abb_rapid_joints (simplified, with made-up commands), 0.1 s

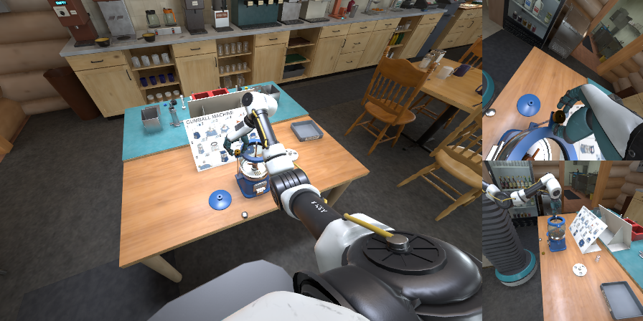R joints 44 15 71 49 -104 -67, 566 -250 290, 0 0 -100, 28 96 0, 30, tips 16 24 124, 24 69 126, 6 68 125, -10 43 57, -22 41 51. Torso joints 458. Base. Head -25 48. Camera 65 -37 838, 61 -28 -75, -42 -91 0
MoveAbsJ [43.9,15.1,70.5,49.2,-103.7,-66.7], v10, fine, tool0;
g_MoveTo 29.9;
Set_thumb [16.3,23.7,124.5];
Set_index [24.2,69.3,125.5];
Set_middle [5.8,67.9,124.7];
Set_ring [-10.3,42.6,56.7];
Set_little [-22.0,41.1,51.4];
Set_torso [458.0];
Set_base [0.0,0.0,0.0];
Set_head [-24.9,48.0];

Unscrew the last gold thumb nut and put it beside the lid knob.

MoveAbsJ [33.6,14.2,87.0,38.8,-92.7,-37.6], v800, fine, tool0;
g_MoveTo 35.4;
Set_thumb [15.8,21.2,124.6];
Set_index [24.2,72.3,125.5];
Set_middle [5.8,70.7,124.8];
Set_ring [-9.9,39.6,62.3];
Set_little [-21.5,40.2,55.5];
Set_base [0.0,-0.2,0.0];
Set_head [-24.8,48.1];
